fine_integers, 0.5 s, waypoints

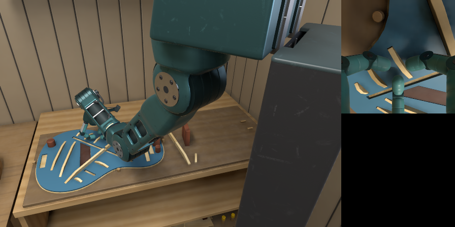R 601 -179 27, 7 -2 -100, -56 83 -6, 24, tips 0 -21 136, 18 10 136, -18 10 136. Base. Camera -124 366 665, 47 -71 -52, -83 -56 0
60087,-17895,2716,-9030,29402,-627,2447,0,-2069,13621,1771,1023,13642,-1772,1023,13639,0,0,0

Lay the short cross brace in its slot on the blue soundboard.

49244,-28178,8850,91,31150,-418,2456,0,-2030,13603,1796,1006,13636,-1786,1058,13655,5,4,-3
